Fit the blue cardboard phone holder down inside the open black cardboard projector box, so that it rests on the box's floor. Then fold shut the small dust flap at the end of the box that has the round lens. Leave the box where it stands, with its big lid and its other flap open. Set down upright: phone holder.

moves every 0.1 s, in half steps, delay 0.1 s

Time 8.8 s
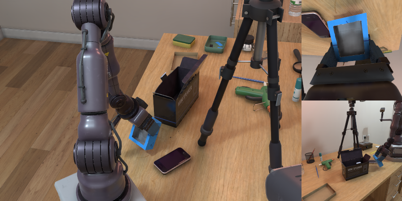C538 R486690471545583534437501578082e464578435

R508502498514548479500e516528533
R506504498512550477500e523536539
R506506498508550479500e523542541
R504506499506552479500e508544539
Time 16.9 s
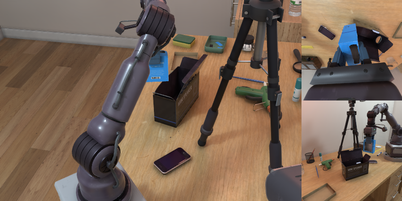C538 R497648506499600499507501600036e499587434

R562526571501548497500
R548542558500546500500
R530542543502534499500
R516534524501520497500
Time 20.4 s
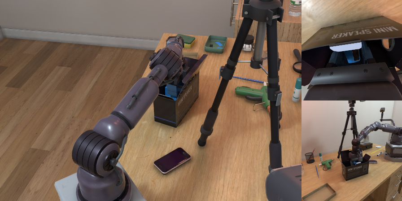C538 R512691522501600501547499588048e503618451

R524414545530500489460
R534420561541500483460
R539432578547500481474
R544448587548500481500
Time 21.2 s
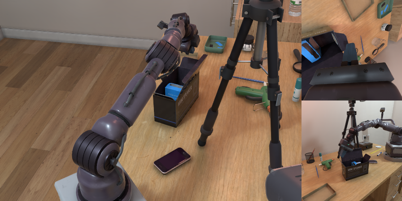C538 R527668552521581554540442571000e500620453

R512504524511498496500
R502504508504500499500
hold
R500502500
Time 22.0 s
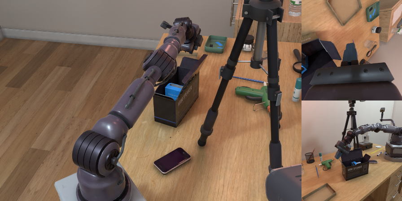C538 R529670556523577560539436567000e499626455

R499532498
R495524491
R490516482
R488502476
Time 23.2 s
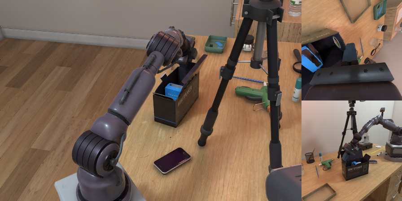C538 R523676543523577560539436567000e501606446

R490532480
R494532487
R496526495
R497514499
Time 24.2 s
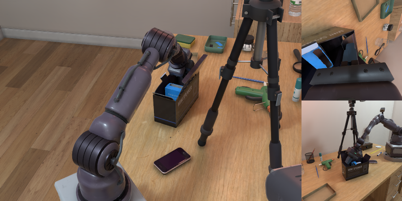C538 R521683539523577560538436567000e499605447

R497440503502500499500
R493424504504500499540
R490414507504498501540
R488410508506498500540e495464476
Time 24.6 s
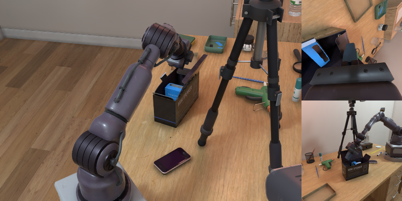C538 R519670540523576561538435566013e500598443

R486414509506498500540e490466480
R486424509506498500540
R492442507504498501531
R494462506504500499500
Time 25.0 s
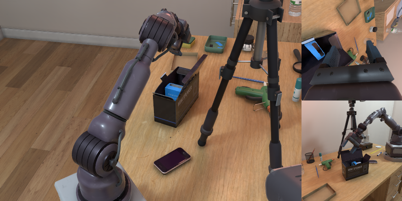C538 R517652541522573565537432563092e499592439

R497482503502500499500
hold
hold
hold
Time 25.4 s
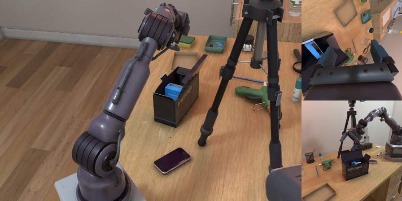C538 R516648542522572566537431563094e498591438

hold
hold
hold
hold
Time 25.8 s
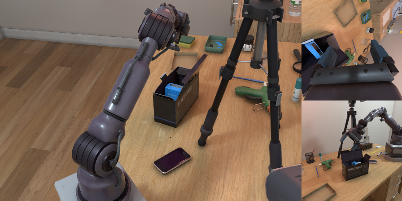C538 R516648542522572566537431563094e498591438

hold
hold
hold
hold
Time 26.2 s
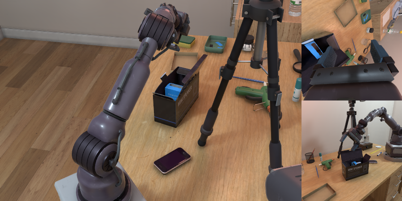C538 R516648542522572566537431563094e498591438

done
